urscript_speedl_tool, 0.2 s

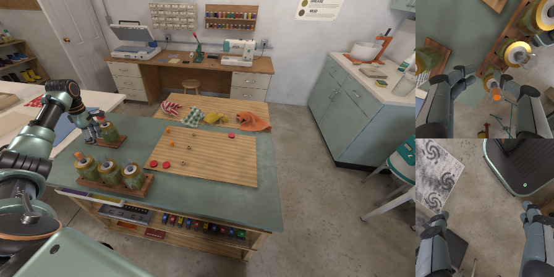R 287 948 -188, -2 98 -18, -50 14 85, 126, tips 0 -75 146, 12 74 147, -12 74 147. L -494 503 528, 1 100 1, 30 1 -95, 31, tips 0 24 145, 12 -23 146, -12 -23 147. Base. Camera 1589, 0 69 73, 100 -1 0

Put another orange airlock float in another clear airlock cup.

speedl(in_tool([-0.012, 0.004, 0.001, 0.00, 0.01, 0.00]), a=5) # right
rq_move(0) # right
set_thumb([0.000, 0.000, 0.000]) # right
set_index([0.000, 0.000, 0.000]) # right
set_middle([0.000, 0.000, 0.000]) # right
speedl(in_tool([0.015, -0.010, 0.003, 0.00, -0.01, 0.00]), a=5) # left
rq_move(193) # left
set_thumb([0.000, 0.000, 0.000]) # left
set_index([0.000, 0.000, 0.000]) # left
set_middle([0.000, 0.000, 0.000]) # left
set_base([0.186, -0.113, -0.50])
